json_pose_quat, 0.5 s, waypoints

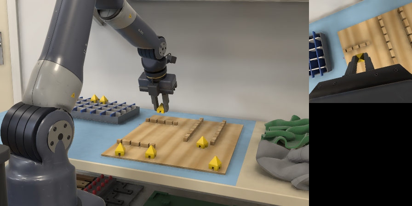R 584 -90 876, 42 -2 -91, -4 -100 0, 23. Base. Camera -534 -448 1171, 92 31 -23, 33 -94 2
{"arm": {"position": [0.584, -0.090, 0.876], "rotation": [0.004, 0.977, -0.021, 0.214], "gripper": 0.023}, "base": [0.000, 0.000, 0.000]}

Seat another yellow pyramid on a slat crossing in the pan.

{"arm": {"position": [0.674, 0.025, 0.875], "rotation": [0.007, 0.976, -0.030, 0.216], "gripper": 0.015}}
